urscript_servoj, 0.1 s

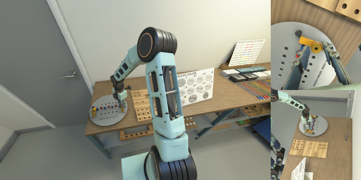R joints 4 37 26 108 -25 40 -88, 483 134 68, 0 0 -100, -82 -57 0, 39. Torso joints 441. Base. Camera 1 118 694, 71 -14 -69, -20 -98 0
servoj([0.0651, 0.6509, 0.4509, 1.8868, -0.4290, 0.6986, -1.5426])
rq_move(183)
set_torso([0.441])
set_base([0.000, 0.000, 0.0000])

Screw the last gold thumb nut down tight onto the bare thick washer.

servoj([0.1364, 0.6733, 0.5431, 1.8927, -0.5175, 0.7151, -1.9492])
rq_move(184)
